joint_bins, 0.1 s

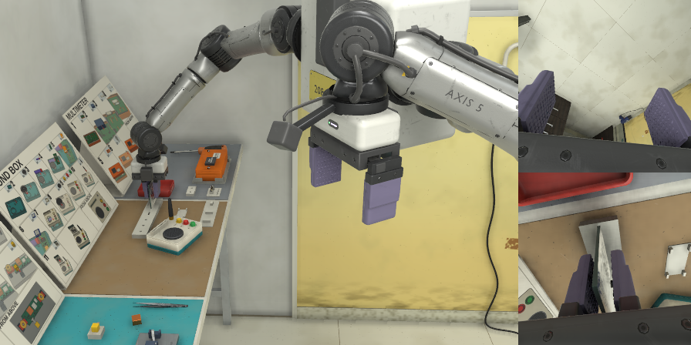R joints 5 76 -46 82 78 -49 123, 311 -610 53, 0 0 -100, -86 51 0, 17. L joints 75 81 -48 119 102 -115 39, 367 441 531, 0 0 -100, 0 -100 0, 94. Torso joints 502. Base. Camera 737 947 847, -40 -81 -42, -89 46 -2

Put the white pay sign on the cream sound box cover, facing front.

128 128 128 128 128 128 128 0 128 128 128 128 128 128 128 255 128 128 128 128
